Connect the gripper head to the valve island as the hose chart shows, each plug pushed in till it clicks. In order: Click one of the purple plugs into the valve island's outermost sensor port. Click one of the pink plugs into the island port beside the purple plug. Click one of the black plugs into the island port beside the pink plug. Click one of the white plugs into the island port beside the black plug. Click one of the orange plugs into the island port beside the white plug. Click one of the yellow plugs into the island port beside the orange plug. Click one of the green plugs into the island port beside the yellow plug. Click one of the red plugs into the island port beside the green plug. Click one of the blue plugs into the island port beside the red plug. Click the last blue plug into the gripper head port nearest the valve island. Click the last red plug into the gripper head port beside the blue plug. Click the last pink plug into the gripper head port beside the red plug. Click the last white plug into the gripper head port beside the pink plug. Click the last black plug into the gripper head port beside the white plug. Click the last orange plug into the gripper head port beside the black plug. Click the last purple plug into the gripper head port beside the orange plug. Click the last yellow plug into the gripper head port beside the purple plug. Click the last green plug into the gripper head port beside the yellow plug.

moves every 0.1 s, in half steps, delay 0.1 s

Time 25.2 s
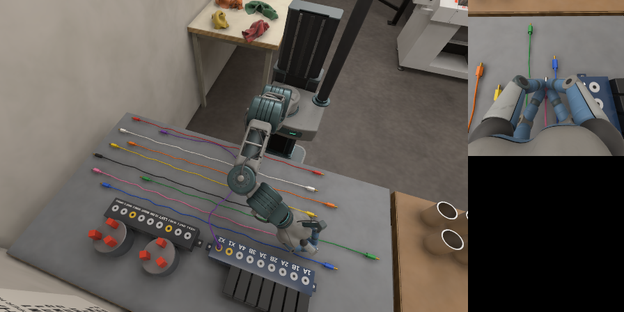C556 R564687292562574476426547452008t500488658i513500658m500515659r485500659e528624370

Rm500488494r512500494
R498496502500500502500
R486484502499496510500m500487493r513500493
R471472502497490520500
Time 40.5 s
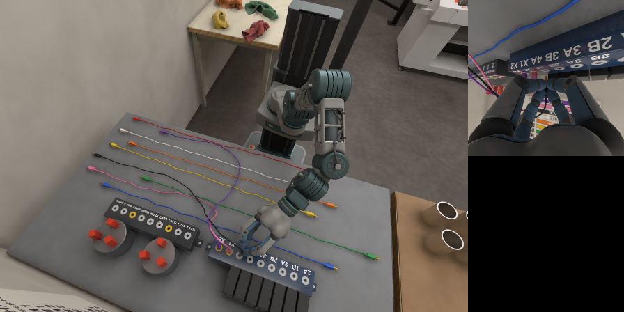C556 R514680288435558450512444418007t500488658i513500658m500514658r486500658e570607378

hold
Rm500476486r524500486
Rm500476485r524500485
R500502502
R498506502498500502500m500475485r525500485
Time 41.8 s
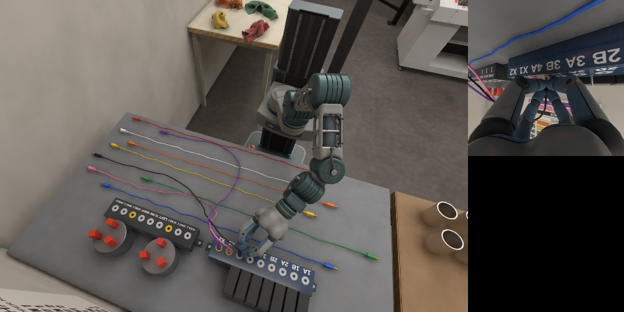C556 R514683288434555449513442420007t500488658i513500658m500514658r486500658e570608376

hold
Rm500471482r529500482
Rm500471481r529500481
R500502500500500500500
R500506500m500470481r530500481
R500512500m500470480r530500480
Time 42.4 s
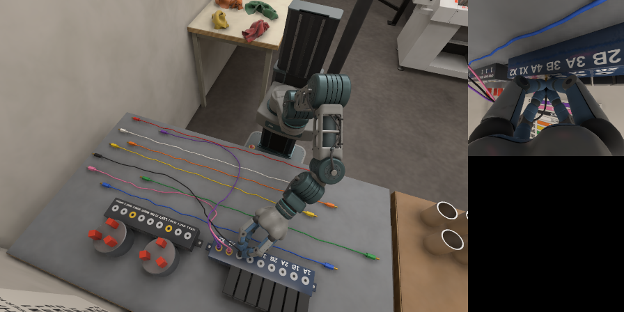C556 R514684288434555449514442420007t500488658i513500658m500514658r486500658e570608376

R500518500
R502524502m500469480r531500480
R500522500503500496500
R500524502507500493500m500469479r531500479
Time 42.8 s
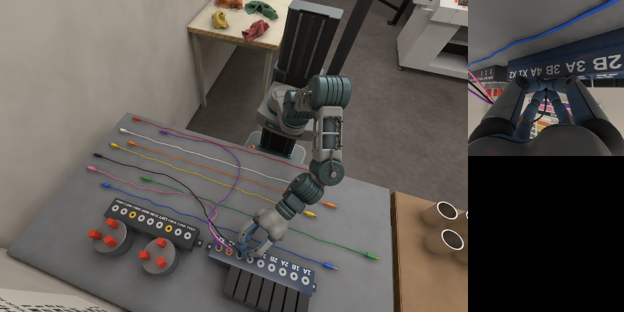C556 R514685288434554448514441420007t500488658i512500657m500514658r486500658e570608375

R498524500517500482500m500468479r532500479
R498522500527500470500m500468478
R498518500534498460500t500499500r532500478
R500512500537498457500m500467478r533500478
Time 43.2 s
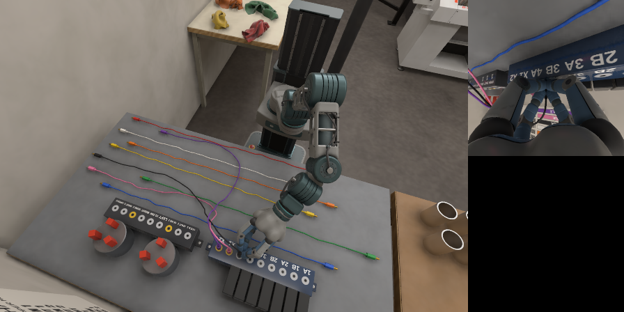C556 R514685288444571457504450413006t500489657i511500657m500514658r486500658e565607376

R502508502529498466500
R504508503519498481500t500503500i497500500m500475485r524500485
R503508505t500505500i495500500m500491496r509500496
R503504505t500505500i494500500m500495498r504500498
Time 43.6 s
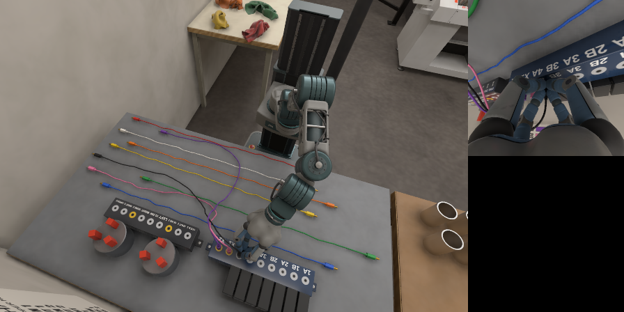C556 R514685288456583466498462408007t500489658i511500658m500515659r485500659e560609375

R504500503503500496500t500502499i496500498m500493497r506500497
R502498502t500510494i486500491m500482490r518500491
Rt500518488i474500482m500470482r529500482
Rt500521486i469500478m500469479r531500479
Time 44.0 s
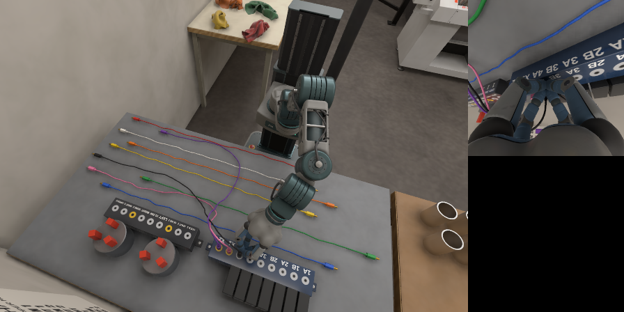C556 R515685289457584467498463407000t500491657i510500658m500510657r490500657e560608375

Rt500520487m500471480r529500480
R498498500i470500479
hold
Rt500518489i472500481m500474482r527500482
R500500502t500509494i483500489m500484490r516500490
R503498505t500496499i501500497m500501498r499500498
R507490507t500490501i510500500m500509501r491500501
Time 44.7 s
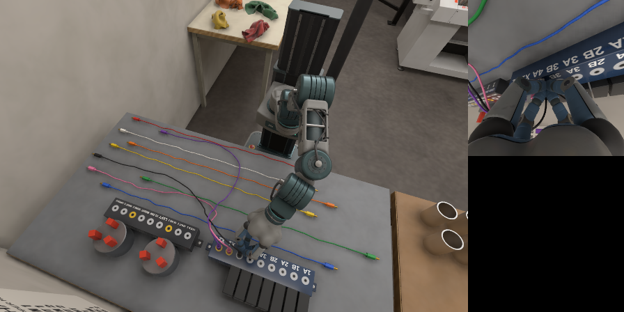C556 R514684289457584467498463407000t500491657i510500658m500510657r490500657e560608375

R509482505498500502500t500502501i497500501m500498501r502500501
R504472501491500509500t500502501i498500501m500498501r502500501
R497470495486500512500t500505500i496500500
R493482493491500509500t500506499i494500499m500495499r505500499
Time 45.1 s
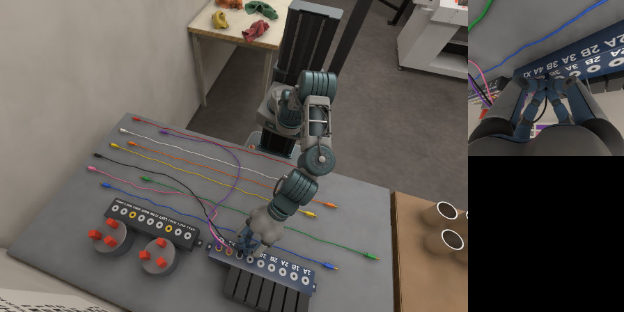C556 R515680290454581463499459409005t500488658i512500658m500512658r487500658e562606379

R491494493
R489502492t500505499m500494499r506500499
R491502495t500505497i494500496m500495497r505500497
R493504495t500506496i492500495m500493496r507500496
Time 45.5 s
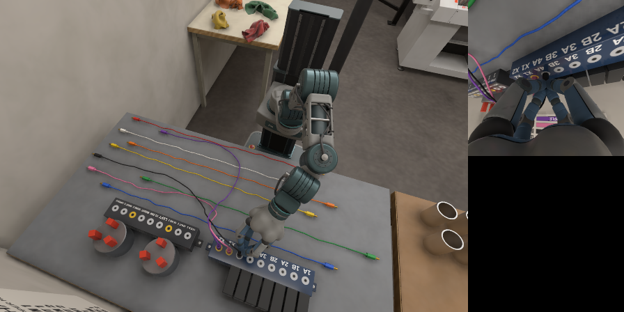C556 R514678288452579461500456410003t500489659i511500659m500511659r488500659e562606378

R495506495t500508496i489500494m500490495r510500495
R498512498t500515492i478500488m500480488r520500488
R500516500t500522487i468500479m500470480r530500480
R502522502t500523486i467500477m500469478r531500478
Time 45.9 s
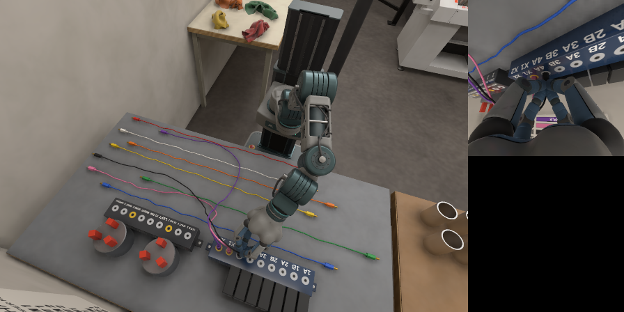C556 R513679287452579461500456410000t500491658i510500658m500510658r489500658e561607377

R504526503t500522486
R503528505r531500479
R502520500m500470479
Rt500518489i473500482m500475483r526500483
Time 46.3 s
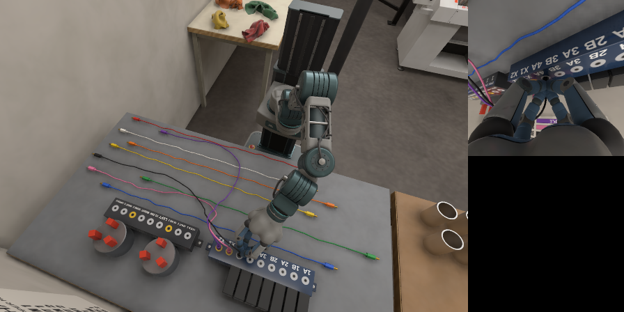C556 R513682288451578460501455411000t500491658i509500658m500509657r490500658e561607377

Rt500515492i478500487m500480488r520500488
Rt500511494i484500491m500486492r515500492
Rt500507497i489500495m500491496r509500496
hold
R498510500t500508496r510500495
R496504497m500490495
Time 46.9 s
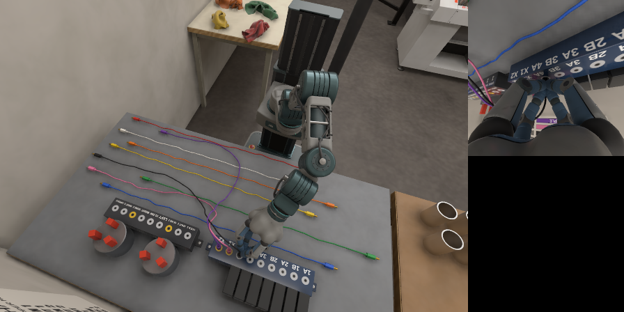C556 R514682288451578460501455411001t500490659i511500659m500510658r489500658e562607377

R496500497t500505497i492500495m500493496r507500496
R496496499t500498498i500500497m500501498r499500498
R502494502t500492499i507500498m500508499r493500499
R507492507t500491500i508500499m500508500r492500500
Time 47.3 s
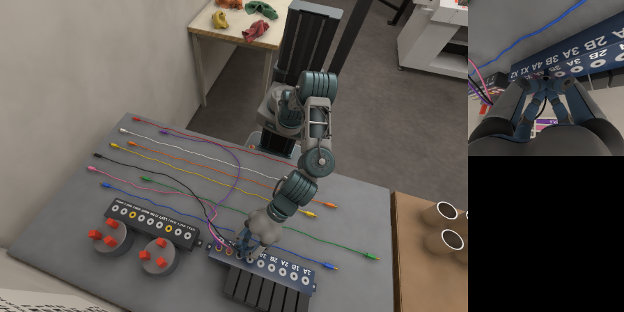C556 R513681288452579461500456410006t500487657i513500658m500513657r486500657e561607377

R513492510t500493500m500507500r494500500
R513494510
R509496507
hold
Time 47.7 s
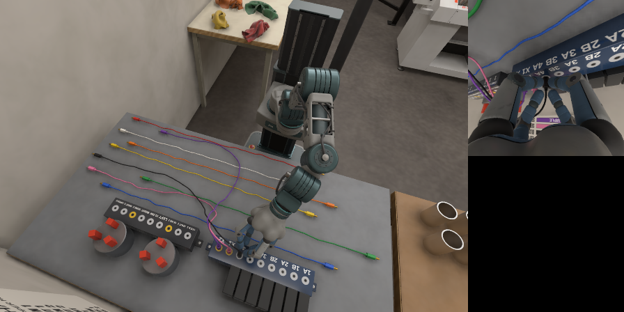C556 R516680290452579461500456410020t500480657i519500658m500519657r481500657e563605379

hold
R505494505502502500500
R513486510t500497500i503500500m500503500r497500500
R527472520
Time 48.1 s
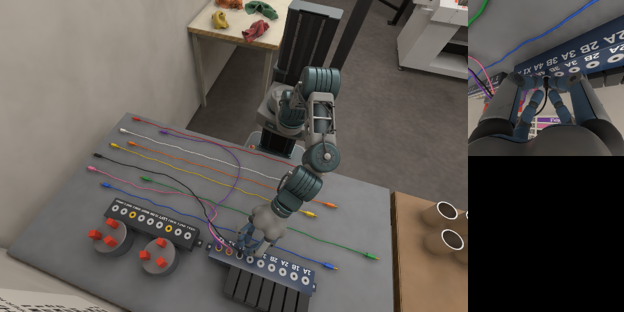C556 R517679291452579462500457410022t500480657i520500658m500520657r480500657e564605380

R538460530498500498500e529476537
R550456544502506488500
R563458556504514474500
R573466567508524459500
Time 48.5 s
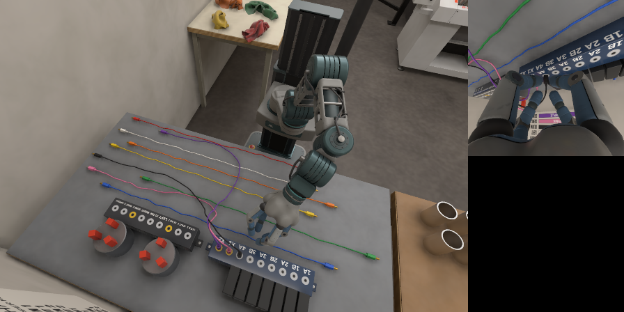C556 R528670299457583464492457410026t500477657i522500658m500523657r478500657e569599389

R582476577509532449500
R587486579511536441500
R589496582511536437500
R583504583513536435500
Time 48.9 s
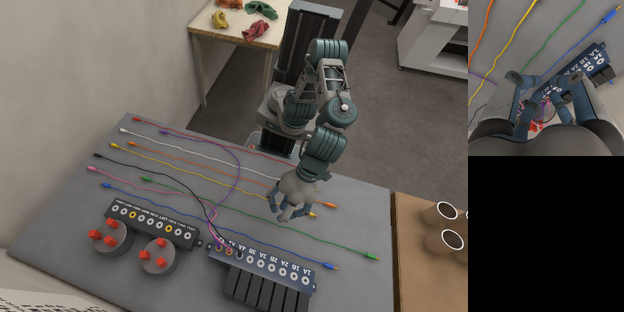C556 R547667316486596476457473414026t500477658i522500658m500523657r478500657e568595401

R581512583514536433500
R579520582514538433500
R577526582512538431500
R574534577512536429500
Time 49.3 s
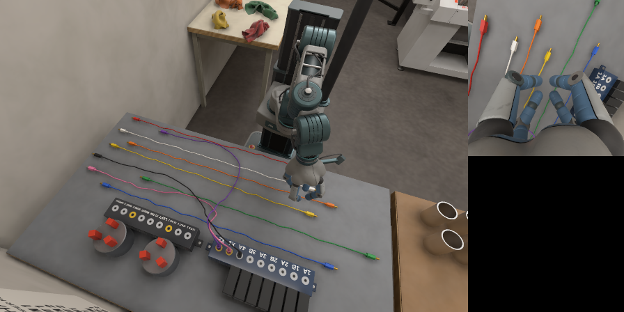C556 R564671333524595482429505429026t500477657i522500658m500523657r478500657e562593411

R570542573512536431500
R558548559511532437500
R546548545509528449500
R526544528507518467500
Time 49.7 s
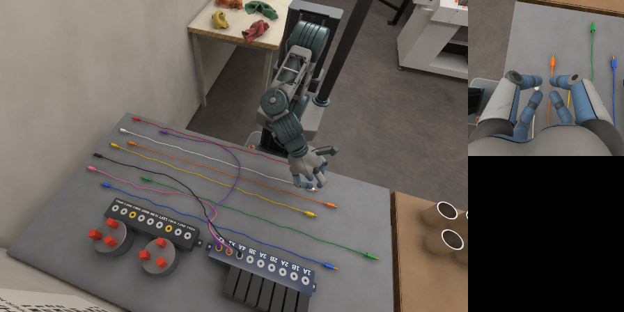C556 R578680345557579479425541448026t500477658i522500658m500523657r478500657e557593412

R514534516503508482500
R505520507
hold
R500502500
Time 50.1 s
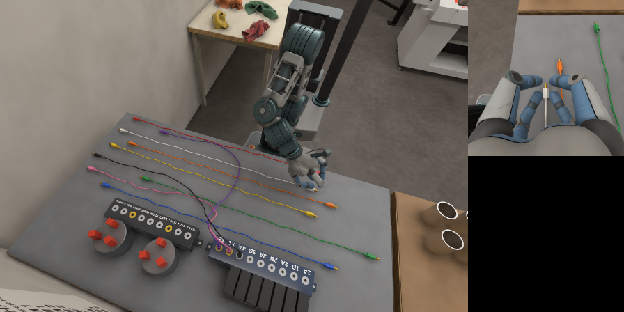C556 R580684347563575477426547452026t500477658i522500658m500523657r478500657e555594410

hold
R500500500
R500508500
R500526502
R500540502500500498500
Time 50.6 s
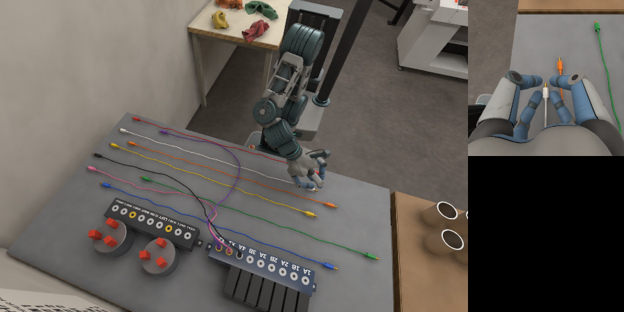C556 R580687347563574477426547451026t500477658i522500658m500523657r478500657e554594409

R500544502
R498538502
R500530502
R500518500
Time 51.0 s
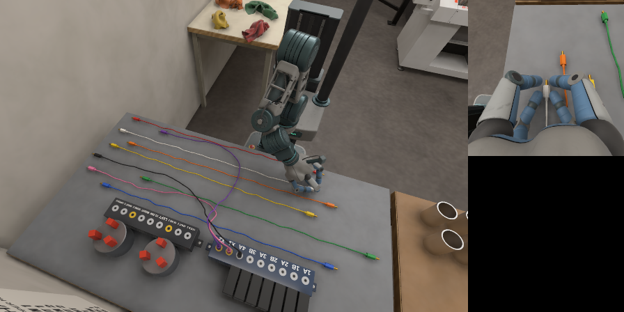C556 R580695347563574477427548452026t500477658i522500658m500523657r478500657e550595404

R500508500
hold
hold
Rt500505500i494500500m500495500r505500500
hold
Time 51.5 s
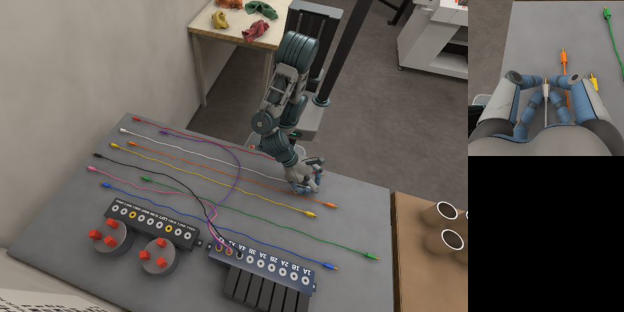C556 R580696347563574477427548452024t500478658i521500658m500522657r478500657e550595403

Rt500505500i494500500m500495500r505500500
Rt500505500i494500500m500495500r505500500
Rt500505500i494500500m500494500r506500500
Rt500505500i494500500m500493499r507500499
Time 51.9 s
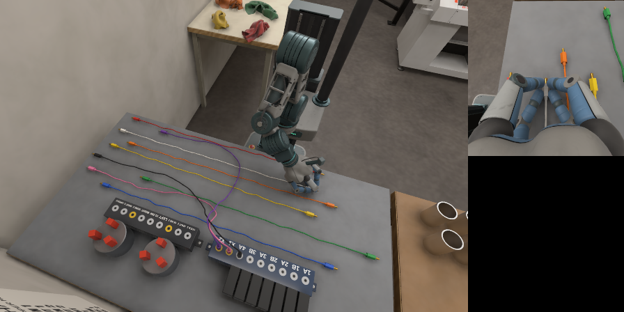C556 R580696347563574477427548452014t500485658i514500658m500519659r482500659e550595403

Rt500505500i494500500m500492499r508500499
Rt500505500i494500499m500491498r509500498
Rt500506500m500490498r510500498
Rt500506499m500489497r511500497
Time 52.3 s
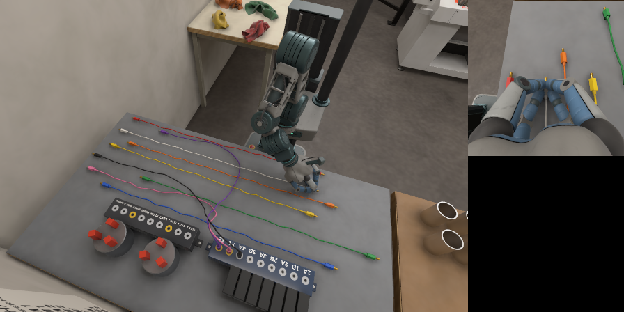C556 R580696347563574477427548452009t500489659i510500659m500517661r483500661e550595403

Rt500504498i495500498m500491496r509500496
R502500498t500507497i490500496m500487494r513500494
Rt500506497i491500496
Rt500502497i496500497m500491495r509500495
R500500500t500498498i501500498m500496497r504500497
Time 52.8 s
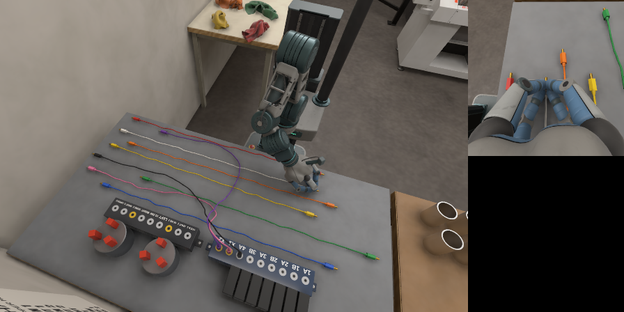C556 R580695347563574477427548452006t500490659i510500659m500515660r485500660e550595403

Rt500497499i503500499m500497498r503500498
Ri503500499m500496498r503500498
Ri501500499m500495497r504500497
R500498500r505500497
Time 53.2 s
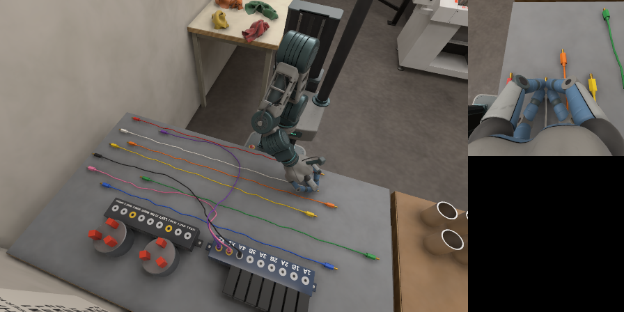C556 R580695347563574477427548452010t500487658i513500658m500515659r485500659e550595403

R500492500t500501500m500494497r506500497
R498484500m500494497
R498474502i499500500m500493496r507500496
R496466501r508500496
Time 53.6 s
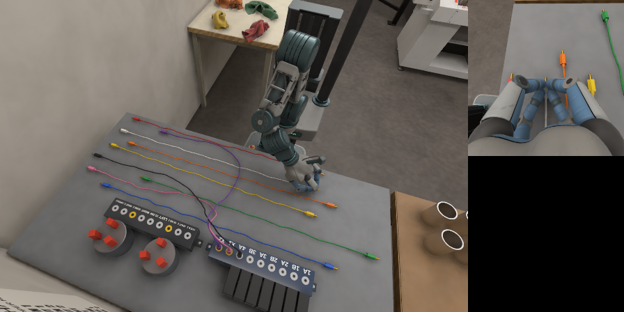C556 R580693347563574477427548452009t500487658i513500657m500515659r485500659e551595406

R498464502m500492496
R498472500m500491496r509500496
R498486500
Rm500490496r510500496
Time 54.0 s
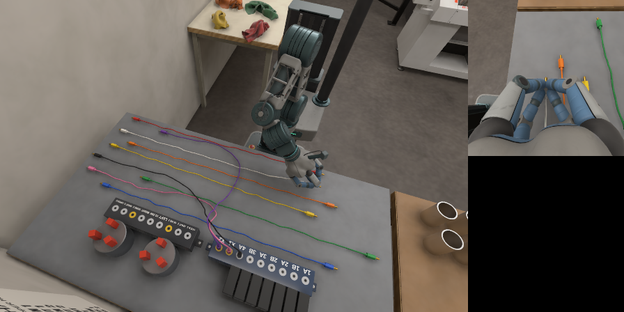C556 R579687348563574477427548452009t500487658i512500658m500515658r485500658e553594409

R500500500
Rm500489495r511500495
Rm500488495r512500495
Rm500488494r512500494
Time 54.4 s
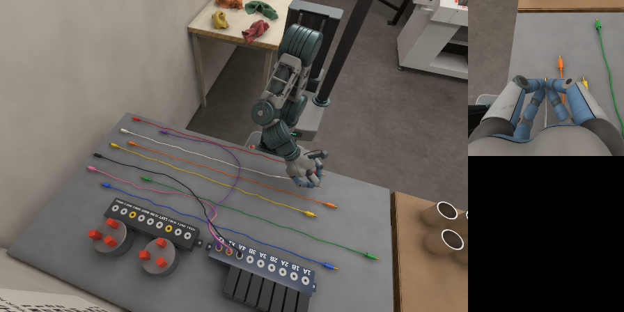C556 R579686348563574477427548452009t500487658i512500658m500515659r485500659e553594409

R493494493499498506500m500487494r513500494
R481482479498496514500
R467472461496490526500m500486493r514500493
R453466445494482540500
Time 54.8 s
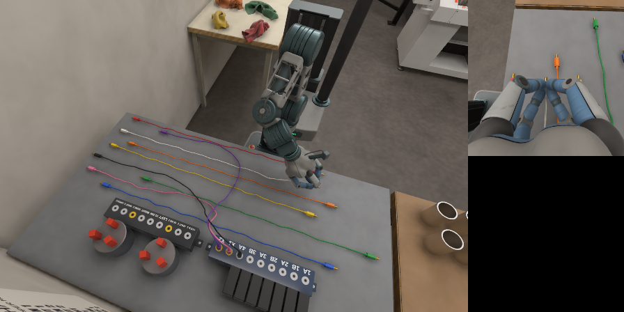C556 R575683343556580478424540448008t500487658i512500658m500515659r485500659e555594410

R447466436491478551500m500485492r515500492
R447468434490476555500
R449472434490476555500m500484492
R447476434490476555500r516500492
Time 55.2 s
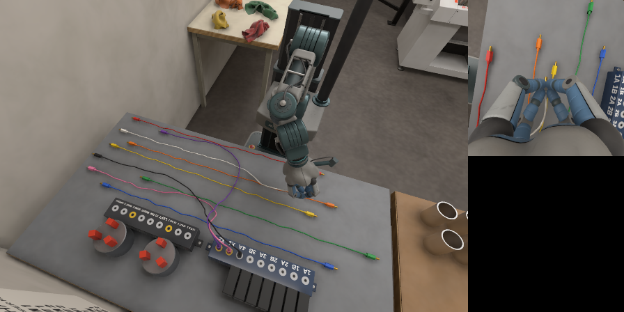C556 R563677330527594480426507434008t500487658i512500658m500515659r485500659e560594407

R449480436490476557500m500484491r516500491
R450484438489476559500m500483491r517500491
R450488438489476559500
R448492440491476559500m500482490r517500490
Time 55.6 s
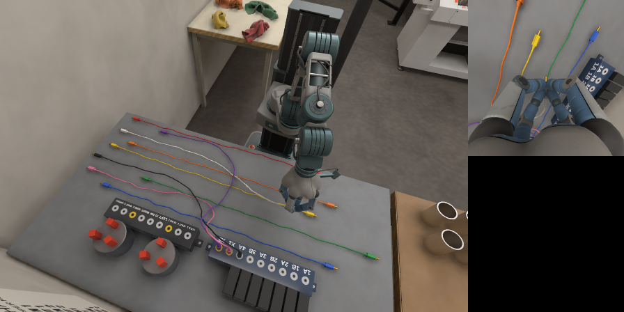C556 R551674316493597475442476422008t500487658i512500658m500514659r486500659e566595402

R446494442491478559500r518500490
R448496440489478559500
R446500440489476559500m500481489r518500489
R444506439491476559500
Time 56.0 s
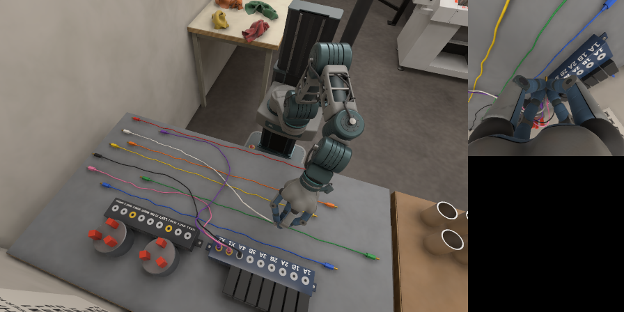C556 R539673303461585465470452417008t500487658i512500658m500514659r486500658e572598393

R444512441491476559500r519500489
R444518441490476557500m500480488
R449522448491480547500r520500489
R458526457493486533500m500479488
